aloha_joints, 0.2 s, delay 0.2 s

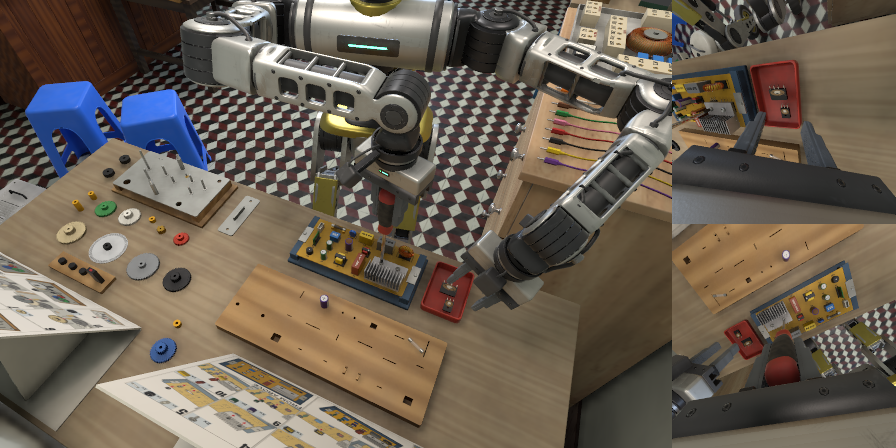R joints 107 -3 -95 79 -73 88 107, 397 93 172, 0 -1 -100, -44 -90 1, 29. L joints 89 60 -100 96 108 -72 -1, 441 248 50, -7 -34 -94, 52 79 -32, 50. Torso joints 367. Base. Camera 838 124 673, -61 -17 -77, -24 97 -2
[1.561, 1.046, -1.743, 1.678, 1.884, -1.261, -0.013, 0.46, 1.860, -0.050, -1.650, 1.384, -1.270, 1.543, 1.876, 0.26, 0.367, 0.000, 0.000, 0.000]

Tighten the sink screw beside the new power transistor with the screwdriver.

[1.561, 1.046, -1.743, 1.678, 1.884, -1.260, -0.013, 0.46, 1.833, -0.042, -1.606, 1.392, -1.308, 1.568, 1.390, 0.00, 0.367, 0.000, 0.000, 0.000]
